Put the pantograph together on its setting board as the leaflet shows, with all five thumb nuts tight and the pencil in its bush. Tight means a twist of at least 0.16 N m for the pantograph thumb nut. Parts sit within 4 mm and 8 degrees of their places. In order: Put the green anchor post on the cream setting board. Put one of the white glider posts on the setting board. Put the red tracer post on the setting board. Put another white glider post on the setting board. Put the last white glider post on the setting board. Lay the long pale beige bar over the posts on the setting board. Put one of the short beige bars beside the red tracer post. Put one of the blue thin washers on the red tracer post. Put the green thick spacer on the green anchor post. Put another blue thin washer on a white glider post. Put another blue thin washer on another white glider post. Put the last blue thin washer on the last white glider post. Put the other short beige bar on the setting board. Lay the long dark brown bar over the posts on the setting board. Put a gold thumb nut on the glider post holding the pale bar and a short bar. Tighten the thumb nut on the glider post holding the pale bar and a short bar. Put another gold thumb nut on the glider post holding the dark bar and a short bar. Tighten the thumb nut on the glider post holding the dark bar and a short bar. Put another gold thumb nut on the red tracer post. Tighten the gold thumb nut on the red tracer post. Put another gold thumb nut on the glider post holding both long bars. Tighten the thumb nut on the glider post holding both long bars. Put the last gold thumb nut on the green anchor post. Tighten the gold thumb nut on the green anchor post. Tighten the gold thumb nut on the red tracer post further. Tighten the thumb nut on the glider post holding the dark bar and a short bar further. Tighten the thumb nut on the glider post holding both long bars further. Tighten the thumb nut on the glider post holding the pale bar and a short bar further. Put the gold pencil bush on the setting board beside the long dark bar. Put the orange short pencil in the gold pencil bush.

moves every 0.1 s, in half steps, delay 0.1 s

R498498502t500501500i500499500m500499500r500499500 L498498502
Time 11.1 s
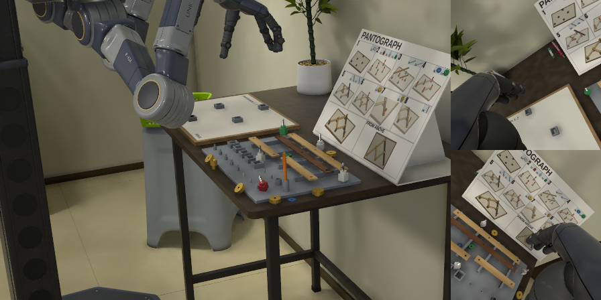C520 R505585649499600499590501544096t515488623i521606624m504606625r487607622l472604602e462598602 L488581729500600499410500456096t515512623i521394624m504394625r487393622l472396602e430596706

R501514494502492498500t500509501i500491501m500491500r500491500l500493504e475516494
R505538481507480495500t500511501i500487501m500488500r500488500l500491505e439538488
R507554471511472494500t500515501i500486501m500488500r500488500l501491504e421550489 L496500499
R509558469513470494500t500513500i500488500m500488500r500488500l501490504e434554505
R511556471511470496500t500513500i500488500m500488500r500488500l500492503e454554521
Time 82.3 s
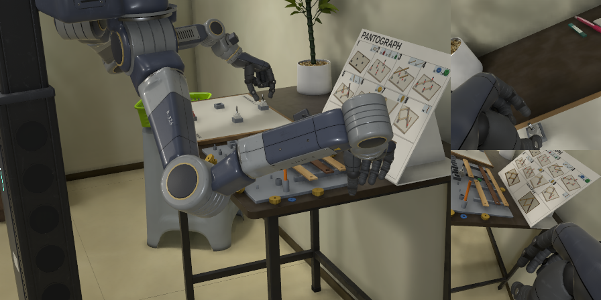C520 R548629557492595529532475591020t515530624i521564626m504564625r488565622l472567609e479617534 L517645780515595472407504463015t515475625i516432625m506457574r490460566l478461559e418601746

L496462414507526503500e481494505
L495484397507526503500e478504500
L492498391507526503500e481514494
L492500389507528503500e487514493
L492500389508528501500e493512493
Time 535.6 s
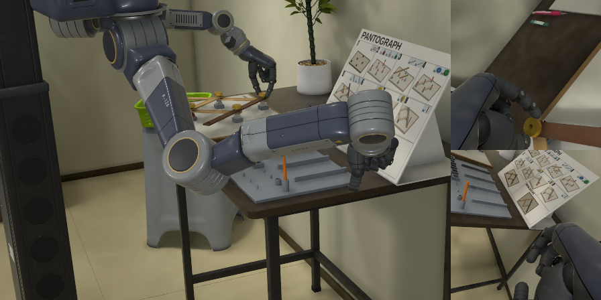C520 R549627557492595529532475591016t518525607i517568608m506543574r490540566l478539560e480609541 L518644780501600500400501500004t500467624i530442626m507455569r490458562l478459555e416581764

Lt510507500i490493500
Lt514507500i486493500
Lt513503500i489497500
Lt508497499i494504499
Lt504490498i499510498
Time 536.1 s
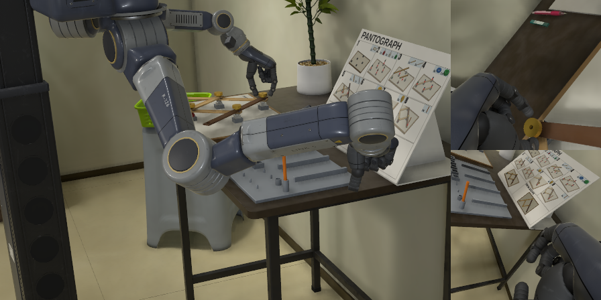C520 R549627557492595529532475591016t518525607i517568608m506543574r490540566l478539560e480609541 L518644780501600500400501500017t512476624i517434626m507455569r490458562l478459555e416581764

Lt501487498i501513498
Lt498489498i501511498
Lt498489498i502511497
Lt497489498i503511497
Li504511497
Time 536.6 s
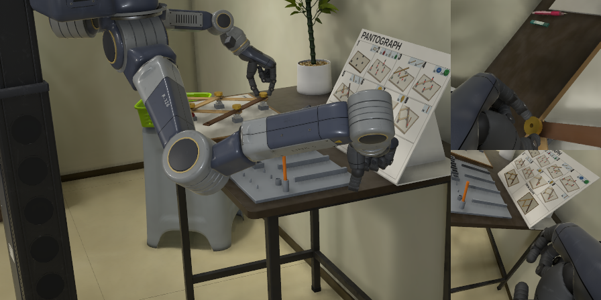C520 R549627557492595529532475591016t518525607i517568608m506543574r490540566l478539560e480609541 L518644780501600500400501500011t514472624i515438626m507455569r490458562l478459555e416581764

Lt497487497i504512496
Lt498487497i504512496
Lt498486498i503513497
Lt499486498i502513497
hold
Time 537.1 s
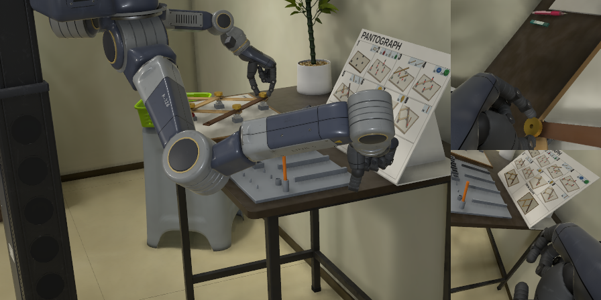C520 R549627557492595529532475591016t518525607i517568608m506543574r490540566l478539560e480609541 L518644780501600500400501500009t508471624i522439626m507455569r490458562l478459555e416581764

Lt498498500i503502499
Lt497502500i504498499
Lt497502500
Lt500504500i499496500
Lt506506500i493494500
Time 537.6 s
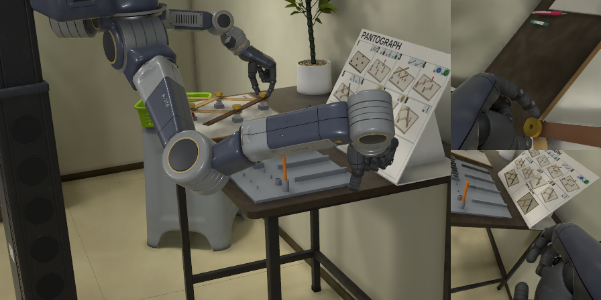C520 R549627557492595529532475591016t518525607i517568608m506543574r490540566l478539560e480609541 L518644780501600500400501500007t502469624i528441626m507455569r490458562l478459555e416581764

Lt512506500i489494500
Lt513505500i489496500
Lt509499500i493501500
Lt504492499i497508499
Lt501487498i500513498
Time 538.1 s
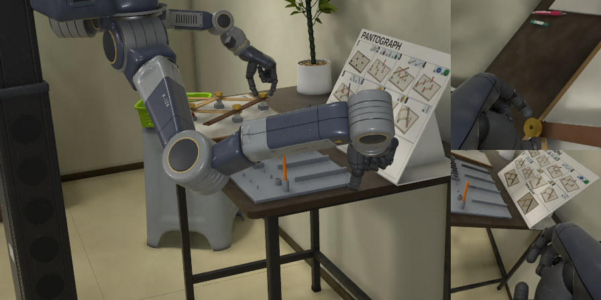C520 R549627557492595529532475591016t518525607i517568608m506543574r490540566l478539560e480609541 L518644780501600500400501500017t514476624i516434626m507455569r490458562l478459555e416581764

Lt498488497i501512497
Li502511497
hold
hold
Lt499489498i502511497
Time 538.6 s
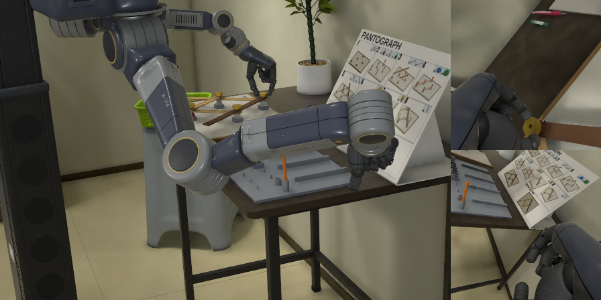C520 R549627557492595529532475591016t518525607i517568608m506543574r490540566l478539560e480609541 L518644780501600500400501500011t513473624i516438626m507455569r490458562l478459555e416581764

Li503511497
hold
Lt499488498
Li502511497
Lt499499500i501500500
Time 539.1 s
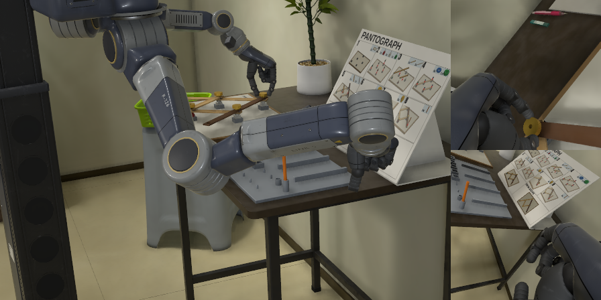C520 R549627557492595529532475591016t518525607i517568608m506543574r490540566l478539560e480609541 L518644780501600500400501500011t512472624i518438626m507455569r490458562l478459555e416581764

Lt499502500i501498500
Lt500504500i501496500
Lt500503499
Lt502502500i498497500
Lt504501500i496498500
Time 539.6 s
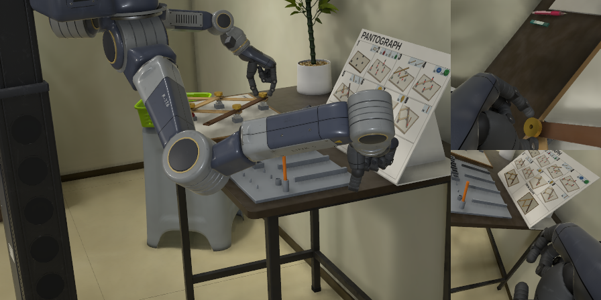C520 R549627557492595529532475591016t518525607i517568608m506543574r490540566l478539560e480609541 L518644780501600500400501500015t510475625i520436626m507455569r490458562l478459555e416581764

Lt505501500i496499500
Lt504499499i497501499
Lt502494499i499506499
Lt501489498i500511498
Lt501487498i501513498
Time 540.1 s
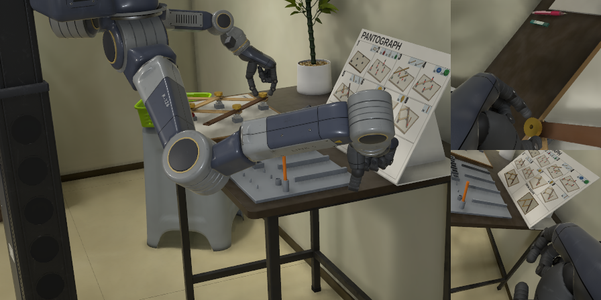C520 R549627557492595529532475591016t518525607i517568608m506543574r490540566l478539560e480609541 L518644780501600500400501500016t515476624i516434626m507455569r490458562l478459555e416581764

Lt499489498
Li502511497
L498500500
Lt499490498
hold
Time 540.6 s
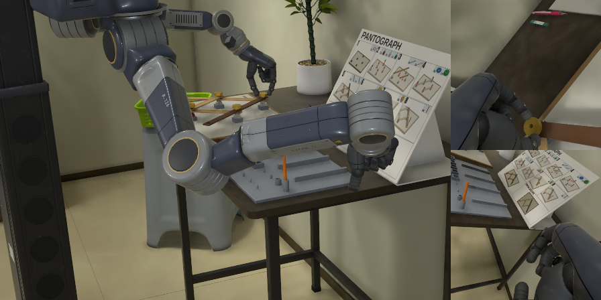C520 R549627557492595529532475591016t518525607i517568608m506543574r490540566l478539560e480609541 L518644780501600500400501500011t514473624i515438626m507455569r490458562l478459555e416581764

hold
Li502510497
Lt500489497
hold
Lt502491498i501507498
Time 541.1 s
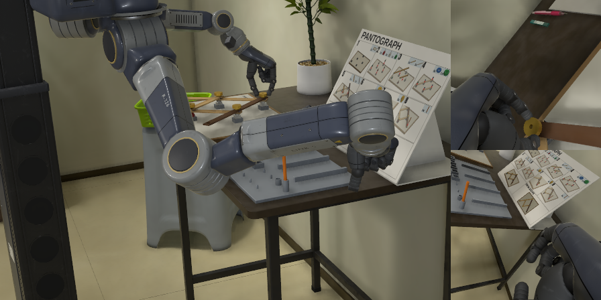C520 R549627557492595529532475591016t518525607i517568608m506543574r490540566l478539560e480609541 L518644780501600500400501500011t513473624i516438626m507455569r490458562l478459555e416581764

Lt501498499i500500499
Lt501504500i501495500
Li500496500
hold
Lt501501500
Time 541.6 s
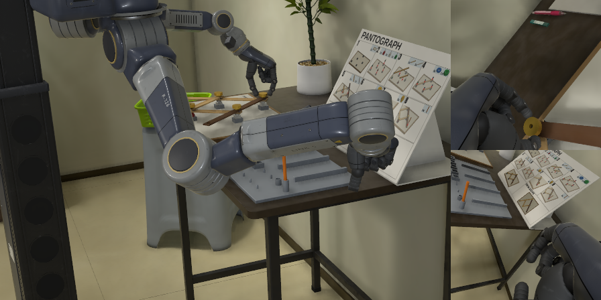C520 R549627557492595529532475591016t518525607i517568608m506543574r490540566l478539560e480609541 L518644780501600500400501500015t514475624i517435626m507455569r490458562l478459555e416581764

Li499499500
Lt499500500i500499500
Lt500499500i499499500m500501502r500501501l500500501
Lt501499500i499498499m499501504r500502504l500502503
Lm499501504
L495492495500502500500t501503500i500495500m499501503r500501503l501501503
L491472482504510501500
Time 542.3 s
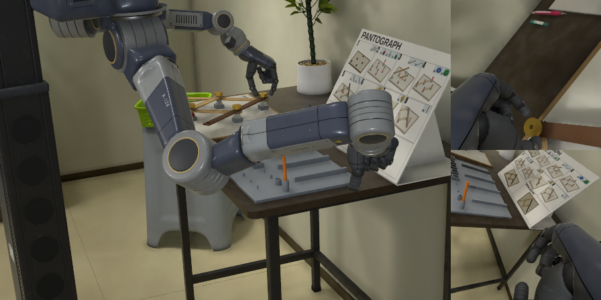C520 R549627557492595529532475591016t518525607i517568608m506543574r490540566l478539560e480609541 L518644780501600500400501500017t515476624i515432625m506456573r490460565l478461558e416581764

L482460464508518501500t500501500i500499500
L474468442512526502500t500499500e479472506
L467484427513532505500e473472505
L466494420514534503500
L464500420514532503500
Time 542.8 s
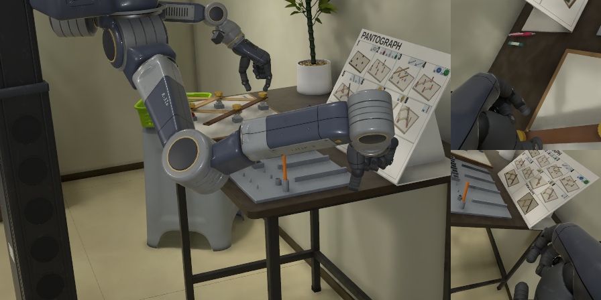C520 R549627557492595529532475591016t518525607i517568608m506543574r490540566l478539560e480609541 L511638766500600510402498522019t515477624i516430625m506457574r490460566l479461559e410574766

L464498420514532501500
L464498422514534499500e484482501
L464498422514534499500
L464500420514534499500
L464502422513532498500
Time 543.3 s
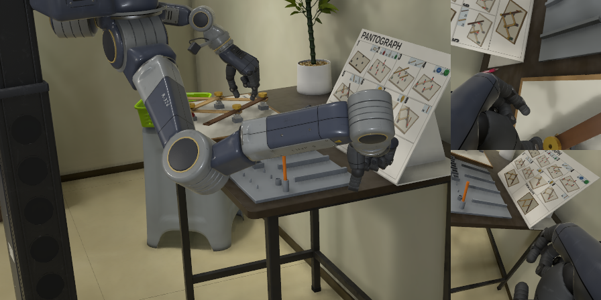C520 R549627557492595529532475591016t518525607i517568608m506543574r490540566l478539560e480609541 L503638747505597522412494548019t515477624i516430625m506457574r490460566l479461559e403570766

L462504422513532496500
L462502422513534494500e496488499
L462500422513534494500
L461500424513532494500
L463500424512532492500
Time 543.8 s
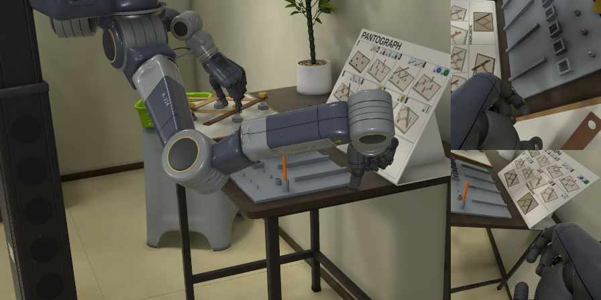C520 R549627557492595529532475591016t518525607i517568608m506543574r490540566l478539560e480609541 L492638724519593532433488573019t515477624i516430625m506457574r490460566l479461559e401568766

L463500424512534492500
L461500424512534492500
Re500500500 L459502423510532490500e512508500
L461502424508532489500e516512501
L461500426508534489500e519524497
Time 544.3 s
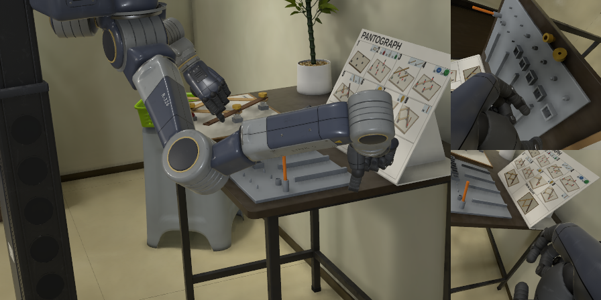C520 R549627557492595529532475591016t518525607i517568608m506543574r490540566l478539560e480609541 L484638706535587534455484588019t515477624i516430625m506457574r490460566l479461559e403569766

L461502426508534487500e521530498
L463504424508534487500e529538497
L467508429508532489500e536546492
L473518440506528489500e528548491
L480526456504522491500
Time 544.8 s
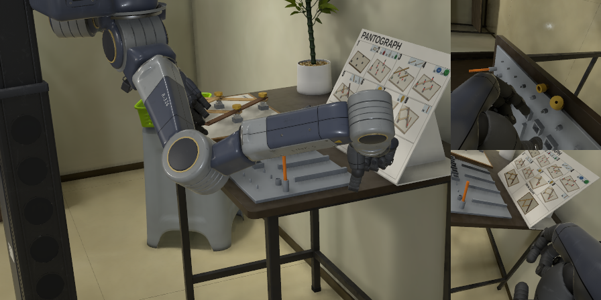C520 R549627557492595529532475591016t518525607i517568608m506543574r490540566l478539560e480609541 L474640684556579526484479597019t515477624i516430625m506457574r490460566l479461559e410579765

L487528473501514494500
L494524489501508496500
hold
hold
L498500502
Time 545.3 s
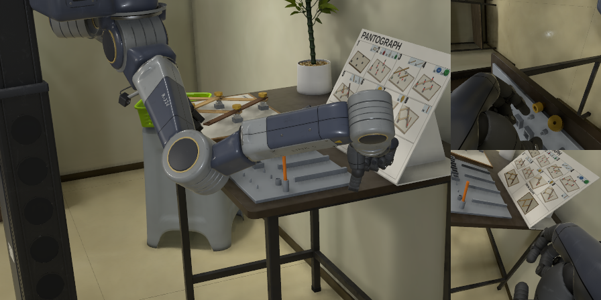C520 R549627557492595529532475591016t518525607i517568608m506543574r490540566l478539560e480609541 L473645678562576521493478597019t515477624i516430625m506457574r490460566l479461559e412587763

hold
L500506502
L505524505500502498500
L509538508501504496500
L511538508501502496500
L509532506
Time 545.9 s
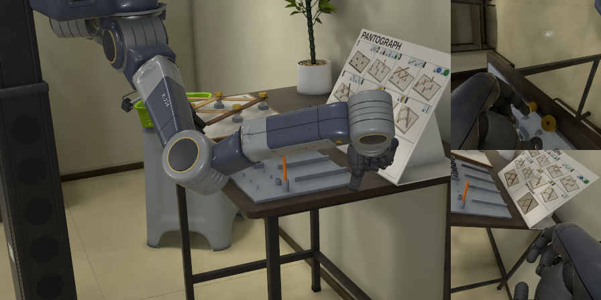C520 R549627557492595529532475591016t518525607i517568608m506543574r490540566l478539560e480609541 L474649679562575521494478597019t515477624i516430625m506457574r490460566l479461559e411589763

L507524503
L506518503
L502514502
L500510502
L500506502
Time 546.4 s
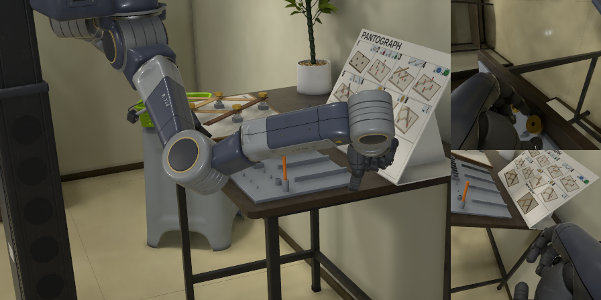C520 R549627557492595529532475591016t518525607i517568608m506543574r490540566l478539560e480609541 L477656680563574521494478597019t515477624i516430625m506457574r490460566l479461559e410592762

L500502500
L500500500
hold
hold
Lt500496500i500503500
hold
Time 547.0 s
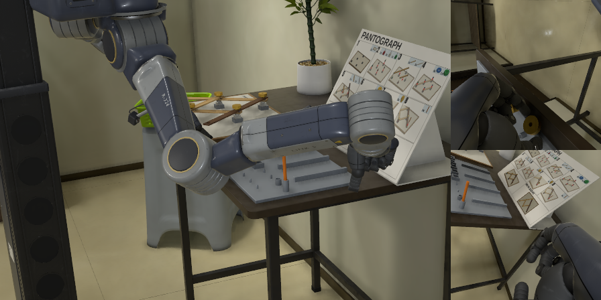C520 R549627557492595529532475591016t518525607i517568608m506543574r490540566l478539560e480609541 L477657680563574521494478597019t515477624i516430625m506457574r490460566l479461559e410593762

Lt500496500
Lt500496500i500503500
Lt500496500i500503500
Li500503500
Lt500501500i500501500
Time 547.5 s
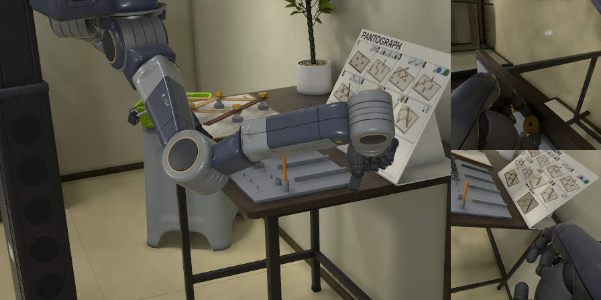C520 R549627557492595529532475591016t518525607i517568608m506543574r490540566l478539560e480609541 L477657680563574521494478597011t515471624i516434625m506457574r490460566l479461559e410592762

Lt500496499i500504499
Lt501491498i501509498m500500497r500500497l500500498
Lt501486496i501513496
Lm500500497r500500497l501500497
Lt501487496i502513496m500500497r500500497l501499497
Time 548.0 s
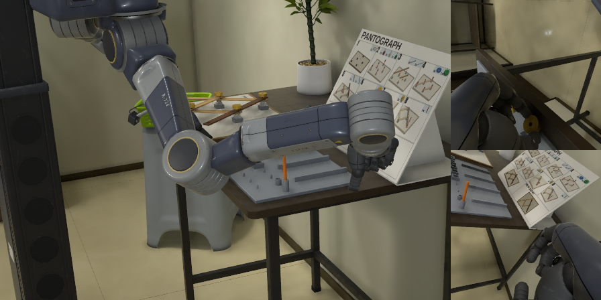C520 R549627557492595529532475591016t518525607i517568608m506543574r490540566l478539560e480609541 L477657680563574521494478597009t515470624i516435625m506457572r490460564l479461558e410592762

Lm500500497
Lm500500497r500500497l500500498
Lm500500497r500500497l500500498
Le493508497
Lm500500497r500499497l500499498e472530489
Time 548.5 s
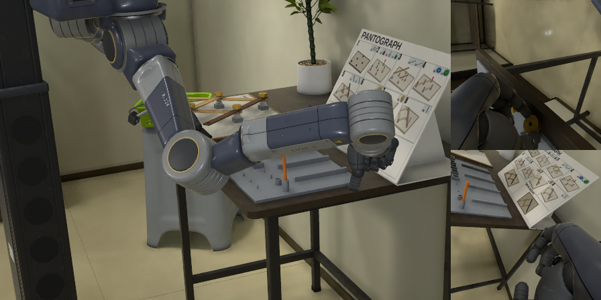C520 R549627557492595529532475591016t518525607i517568608m506543574r490540566l478539560e480609541 L477657680563574521494478597009t516470624i516435625m506456567r490460559l479460554e410593762

Le453550479
Li501513496m500500497l500499498e446558472
Le447558466
Lm500499498r500499499l500499499e449558460
Le448558454
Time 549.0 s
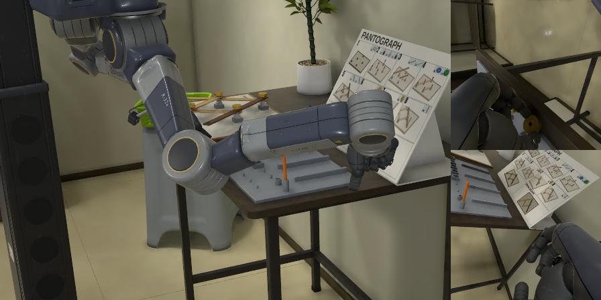C520 R549627557492595529532475591016t518525607i517568608m506543574r490540566l478539560e480609541 L477657680563574521494478597009t516470624i516435625m506456564r490459557l478459552e398605756

Le451558446
Lm500499500r499499499e455556439
L498498502e459552437
L497482506e477530461
L497462514e496508489
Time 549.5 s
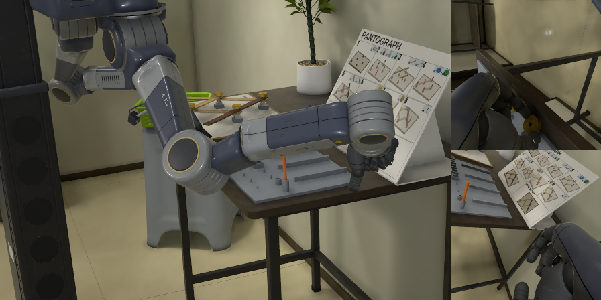C520 R549627557492595529532475591016t518525607i517568608m506543574r490540566l478539560e480609541 L477657680563574521494478597009t516470624i515435625m506455563r490458556l478458551e385620741

L504444533499490506500
L512432553496480511500
L518428568493474515500
L520432579491470515500
L512442590491470515500
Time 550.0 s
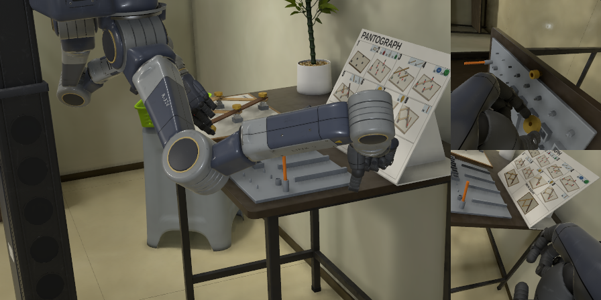C520 R549627557492595529532475591016t518525607i517568608m506543574r490540566l478539560e480609541 L480640693553580527481481596009t516470624i515435625m506455563r489458556l478458551e389622741

L502456598491470515500
L491472602489470514500
L482484607490470512500
L474492607490470512500
L470498606488470512500t500487496r500499500
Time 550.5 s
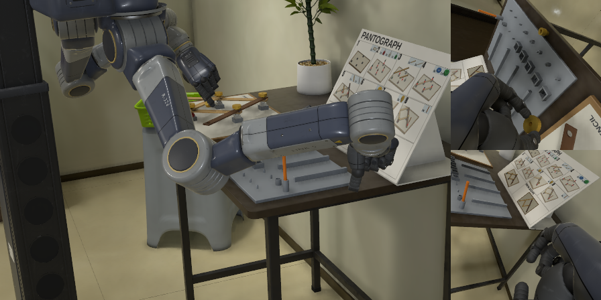C520 R549627557492595529532475591016t518525607i517568608m506543574r490540566l478539560e480609541 L478632720534589530458486589009t516470624i515435625m506455563r489458556l478458551e388617745

L470500606488470510500
L470500606488470510500
L468500604486472510500e480480508
L468498604484472509500e484476511
L468498604484470509500e490478512
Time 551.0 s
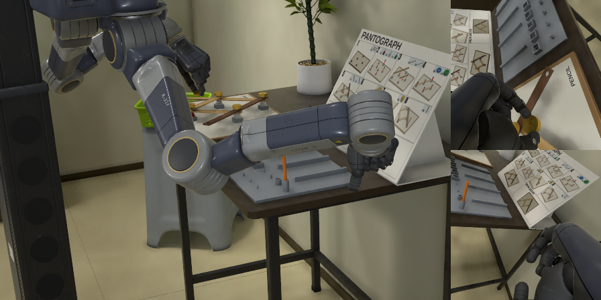C520 R549627557492595529532475591016t518525607i517568608m506543574r490540566l478539560e480609541 L469632749517595524436492576009t515469624i515435625m506455563r490457556l478458551e380613745

L470500604486470508500e495478515
L470500606487470506500e499476518
L468500604485472505500e503474519
L464504603483472505500e505474519
L463508601483470503500e508476520
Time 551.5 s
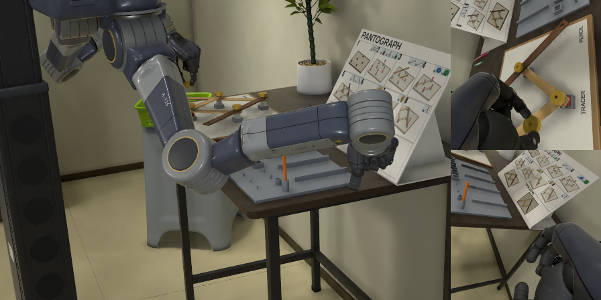C520 R549627557492595529532475591016t518525607i517568608m506543574r490540566l478539560e480609541 L461632777506599512418498557009t515469624i515435625m506455563r490457556l478458551e379607749

L462512593486472501500e509478518
L462516582487476502500
L468520561490480500500
L478522541494486501500
L488524520498492502500
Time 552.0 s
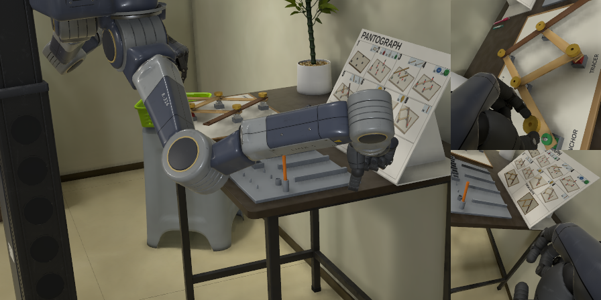C520 R549627557492595529532475591016t518525607i517568608m506543574r490540566l478539560e480609541 L453636797503600500407503538009t514469624i515435625m506455563r490457556l478458551e381602754

L495520507
L498512500
hold
hold
L498500500
L498504500
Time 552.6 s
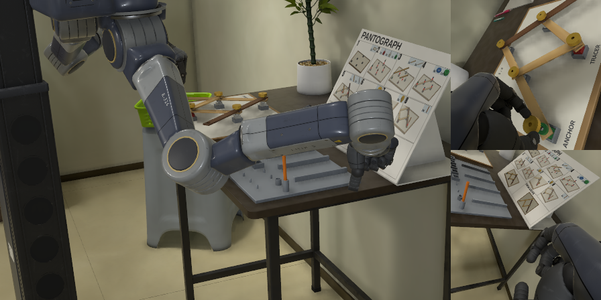C520 R549627557492595529532475591016t518525607i517568608m506543574r490540566l478539560e480609541 L451640800503600499406503534009t514469624i515435625m506455563r490457556l478458551e382603753

L496508499
L496508497
L498506500
L498504500
L498504498
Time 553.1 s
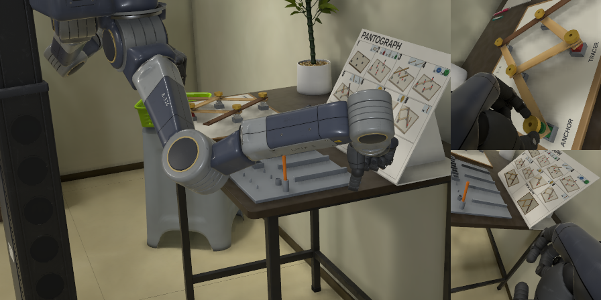C520 R549627557492595529532475591016t518525607i517568608m506543574r490540566l478539560e480609541 L451642800503600499406503534009t514469624i515435625m506455563r490457556l478458551e382603753

L498506498
L498506500
L498504500
L498504500
hold
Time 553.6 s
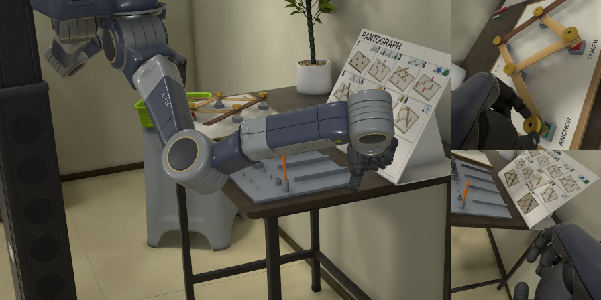C520 R549627557492595529532475591016t518525607i517568608m506543574r490540566l478539560e480609541 L451644800503600499406503534009t514469624i515435625m506455563r490457556l478458551e382604753

hold
Lt501491498i501509498
Lt500500499i500500499m500500502r500500501l500500501
Lt500505500i500495500r500501502l500501502
Lm500500503r500501503
Lt501503500m500500503l501501502
Li499499500r500500502l501500502
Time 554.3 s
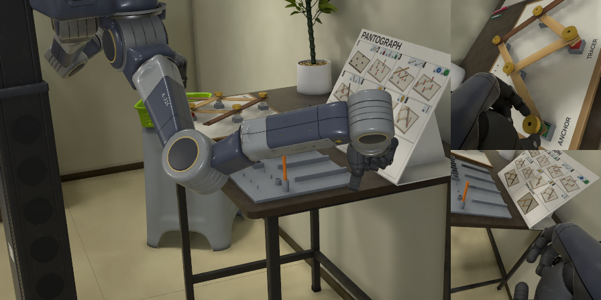C520 R549627557492595529532475591016t518525607i517568608m506543574r490540566l478539560e480609541 L451644800503600499406503534015t514473624i515431625m506455565r490458558l478459553e382604753

hold
Lt501498500i500503500m500500501r500500502
Lt501493499i501507499m500500502l500500501
Lt501488498i502512498
Lt501487498i502512498
Lt498490498
